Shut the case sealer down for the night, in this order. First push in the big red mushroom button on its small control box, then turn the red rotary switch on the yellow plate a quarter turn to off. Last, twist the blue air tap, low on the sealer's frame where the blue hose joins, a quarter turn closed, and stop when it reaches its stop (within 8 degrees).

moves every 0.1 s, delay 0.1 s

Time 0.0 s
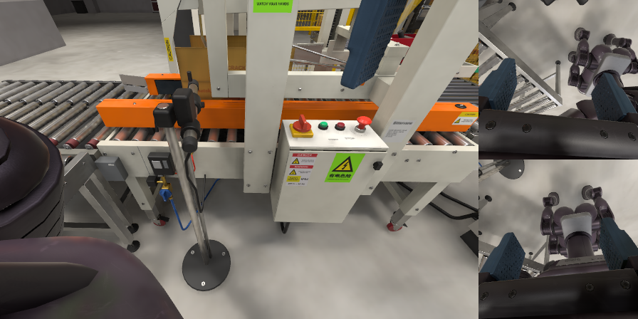C541 R532513276500600500570499428094e603505248 L452496339500600500570500428094e380480299

hold
R499496499 L499496499
R498487498501500499500e496485495 L497487498501500499500e497487494
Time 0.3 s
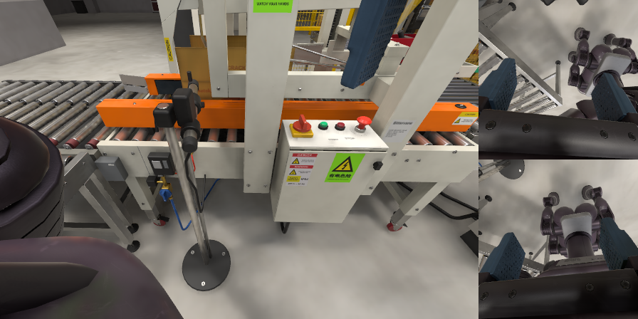C541 R532512276500600499570499428094e603505248 L452496339500600500570500428094e380480299

R497477497e493475489 L496478496e495473489
R497471496501500499500e492470485 L496472495501500499500e495464489
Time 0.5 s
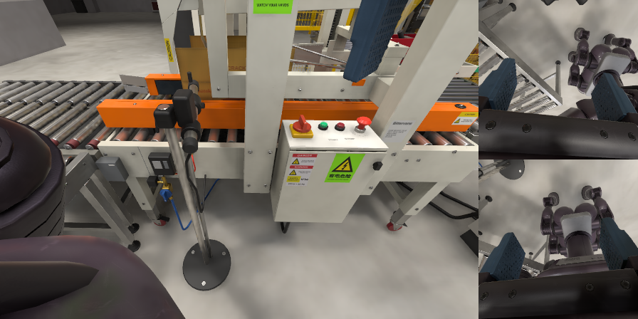C541 R533511277502600501570499428094e603503248 L452495339501600501570500428094e380479298

R499475499e493477485 L499475498e498464495
R503485504e494483485 L504483504e499467501
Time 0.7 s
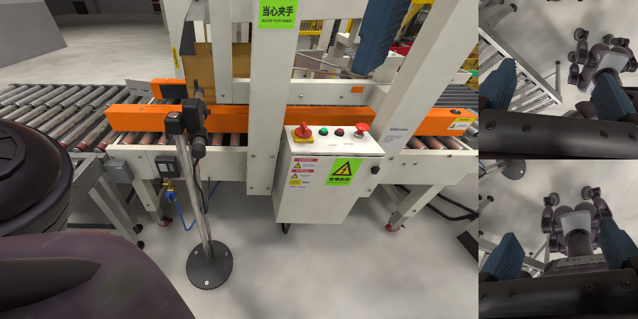C541 R536512280502600501570499428094e605504248 L455496342501600501570500428094e383477300

R504494505499500501500e497492488 L506493506499500501500e501474504
R502500502499500501500 L503499503499500501500e503486503
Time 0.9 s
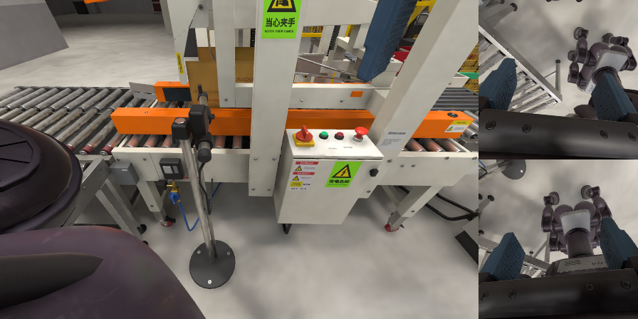C541 R539515283501600500570499428094e606507247 L458499345500600500570500428094e386476303

hold
hold
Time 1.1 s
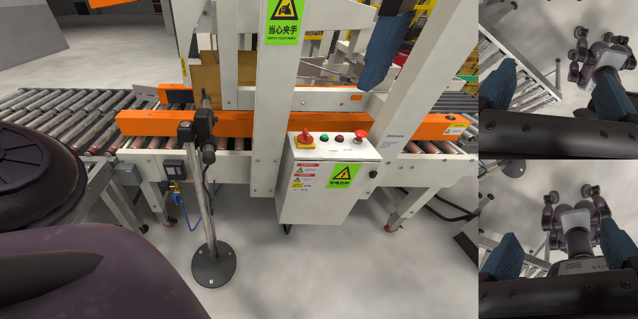C541 R539517284500600499570499428094e607509247 L459500346500600499569500428094e387476304

hold
hold
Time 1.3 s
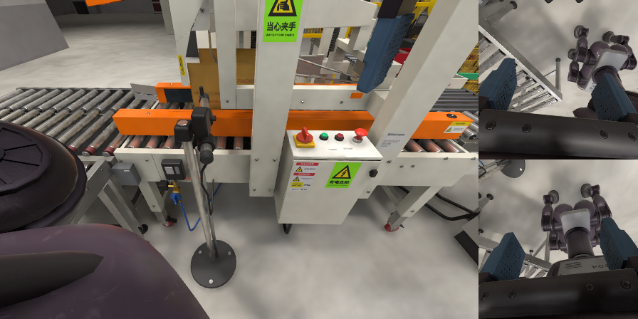C541 R539516284501600499570499428094e606508247 L459499346500600499569500428094e386476303

L500502500499500498500
L504509504497500497500e497510508
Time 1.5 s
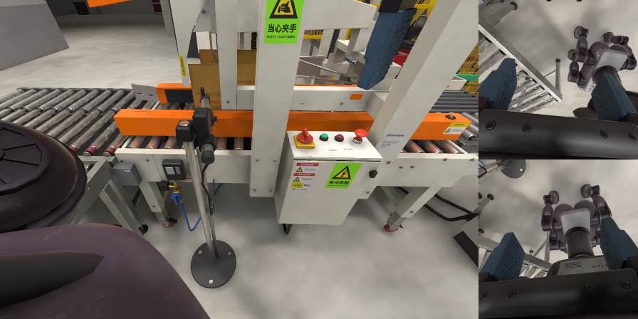C541 R539516284501600500570499428094e607508247 L459500346501600499569499428094e386476304

L505513505496500493500e494518513
L505517504494501489500e492520510
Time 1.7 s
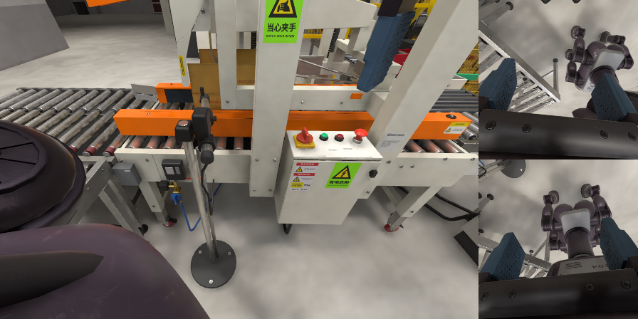C541 R539516284501600499570499428094e606508247 L460502347503600497569496428094e386477305

R499498499 L508522505492501486500e491523510
L512528506490501484494e492523510
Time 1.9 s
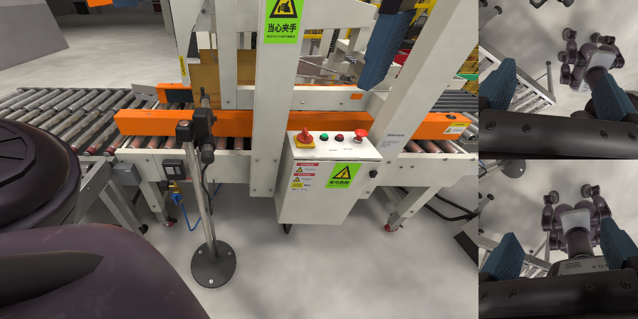C541 R539516284501600500570499428094e607508247 L462507348515598491568483428094e383484309

L516530507490501483500e493522508
L517529503490501483484e494522509
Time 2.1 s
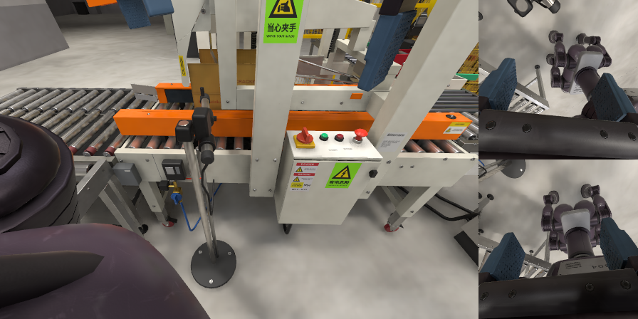C541 R539516284501600499570499428094e607508247 L464512349524596485566473429094e382487309

L522530500490501483500e497519510
L528533499490501484488
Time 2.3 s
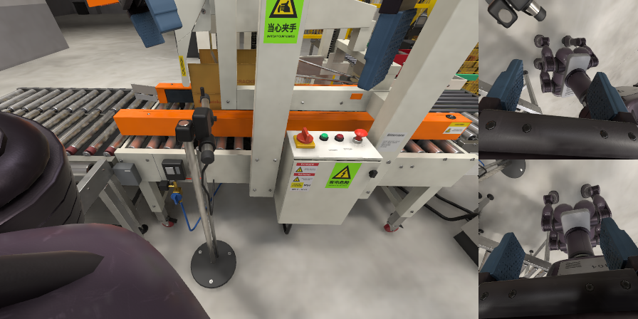C541 R539516284501600500570499428094e607508247 L469520350538590477559457432078e381493312

L533534498490500484500
L537533496491500485490
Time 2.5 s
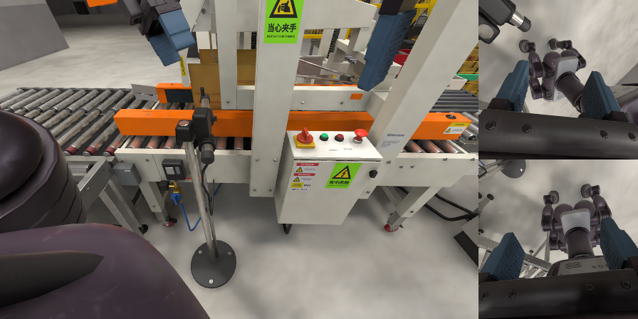C541 R539516284501600499570499428094e607508247 L476527349548583471554446435067e382495315

L540533494492500486500
L544533493493500488490
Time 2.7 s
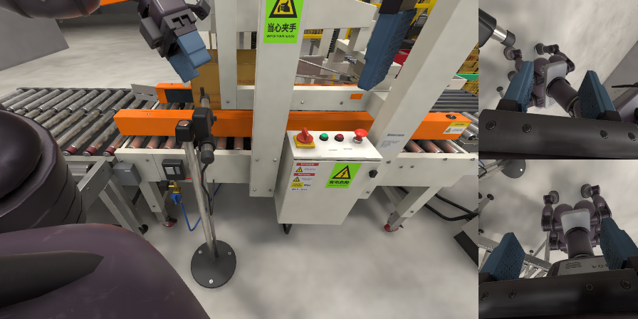C541 R539516284501600500570499428094e607508247 L482532349554578467549439438057e383495317

L547532492494500490500
L548530492496499492491
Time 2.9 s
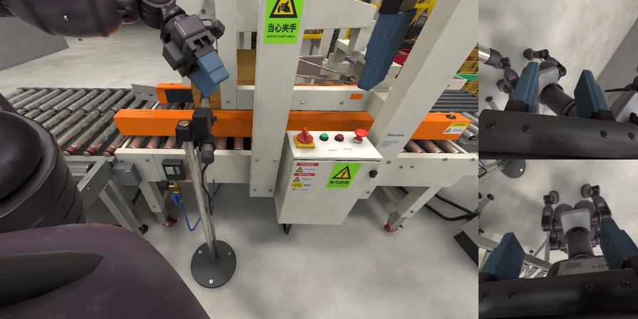C541 R539516284501600500570499428094e607508247 L493541347561570463543431442047e388497326

L548528491497499493500
L549526492498498495490
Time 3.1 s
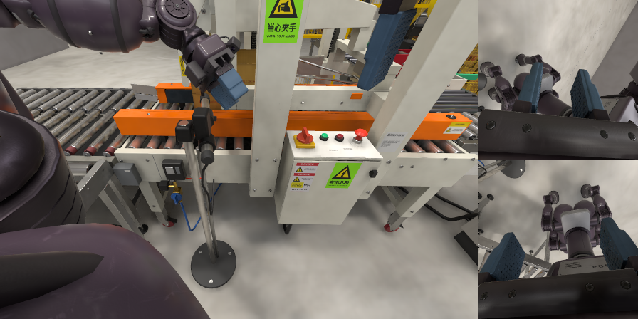C541 R539516284501600500570499428094e607508247 L503547345565566462540428444038e394499333

L551525493499498496500
L552525494500498497491
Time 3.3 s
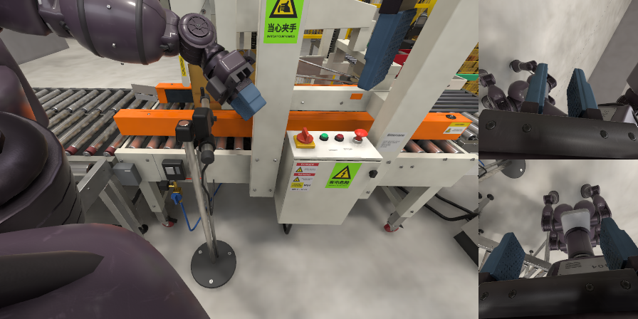C541 R539516284501600500570499428094e607508247 L514553344567564462539426445028e402501340

L552524495501498499500
L552522496502497500491
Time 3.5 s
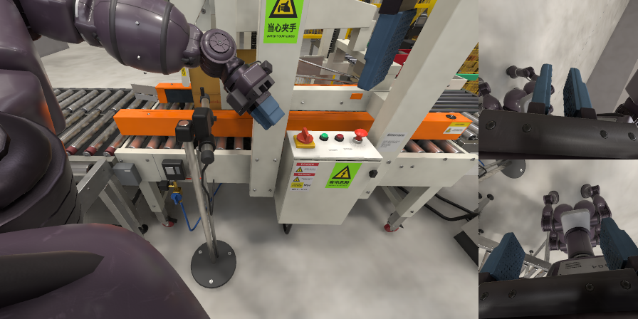C541 R539516284501600500570499428094e607508247 L522557343568563462538426445019e406503344

L553520497503496501500e548514527
L554520500504495501491e552513524
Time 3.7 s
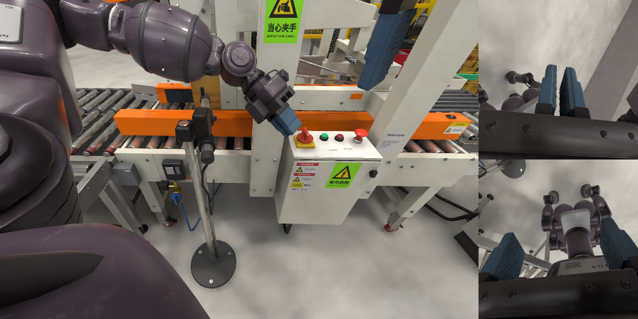C541 R539516284501600499570499428094e607508247 L535563342569564465540427445009e421508353

L555519503505495502500e555509520
L554520506505495504500
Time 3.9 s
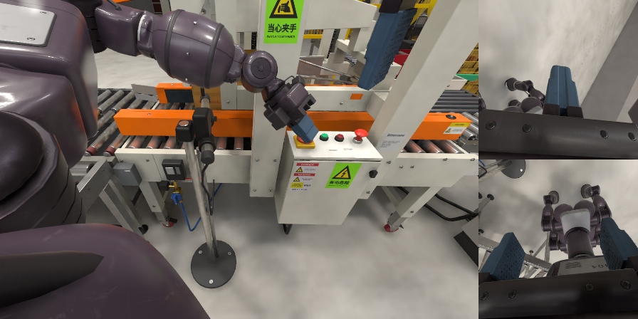C541 R539516283501600499570499428094e607508247 L546567342569566469543429444000e432510358

L555515509507494505500
L553515511508492506500
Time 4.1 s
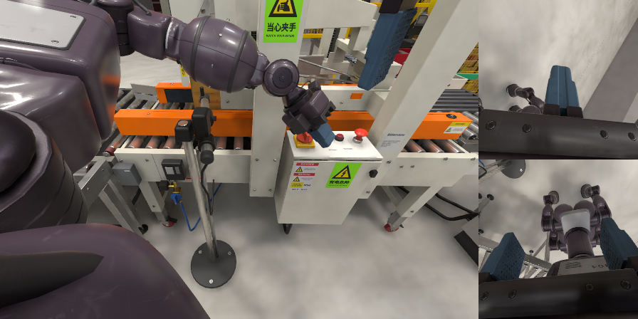C541 R539516284501600500570499428094e607508247 L558570344567570474547433443000e444511360

L553515517509491506500e559498503
L552515522510491507500e560496499
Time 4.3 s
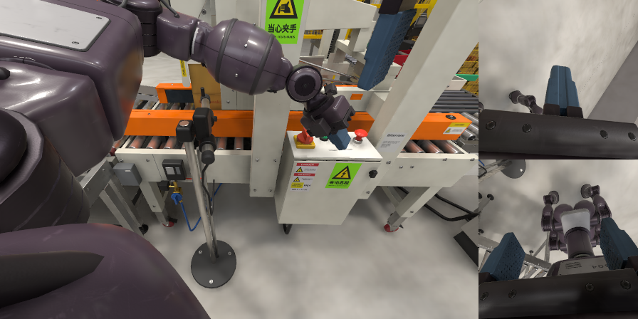C541 R539516284501600499570499428094e607508247 L568574347565574482554439442000e457511361

L549511528511490508500e558495495
L546508532512489509500
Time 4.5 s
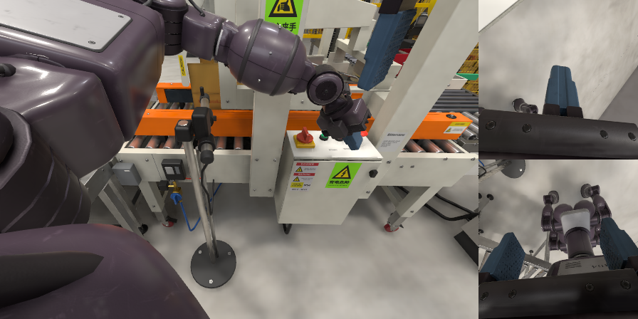C541 R539516283501600499570499428094e606508247 L576576351563577489558444441000e463511361

L541507537513488510500
L537506541514487510500
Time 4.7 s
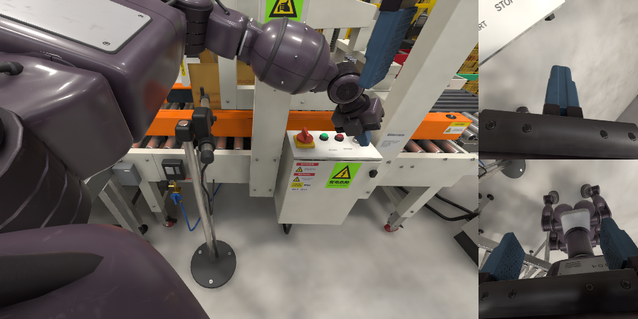C541 R539515283501600500570499428094e606508247 L587578360556583503568456442000e480510358

L531503544514487509500e546499485
L525501545513487509500e543500483
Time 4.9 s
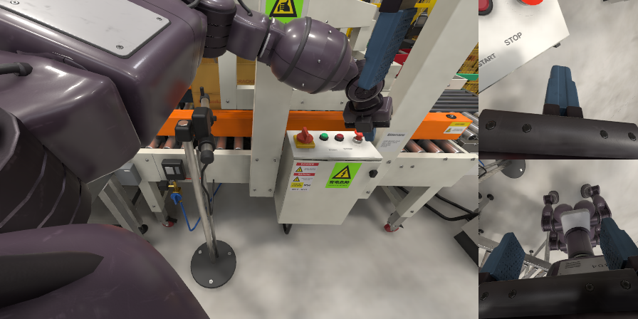C541 R539515283501600499570499428094e606508247 L593579369549586516576467444000e489510355

L520499543512489508500e537503484
L515500538510490507500e532506485
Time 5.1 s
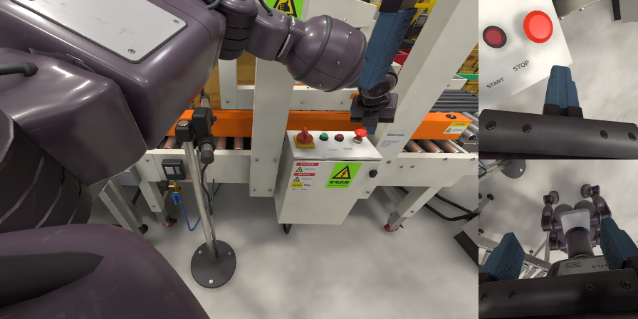C541 R539516284501600500570499428094e607508247 L597579376544587524581474447000e494510354

L510501528507493505500
L506499517505495503500
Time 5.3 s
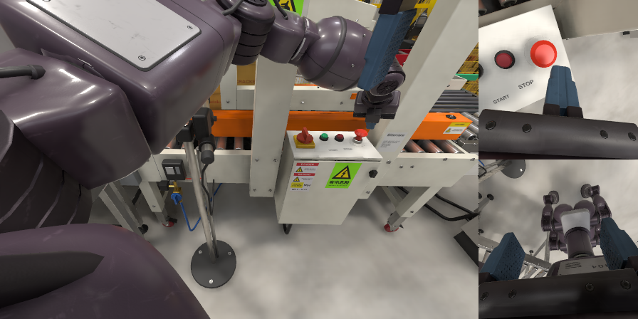C541 R539516284501600499570499428094e606508247 L600580384537587533585482451000e502512350

L502498508
hold
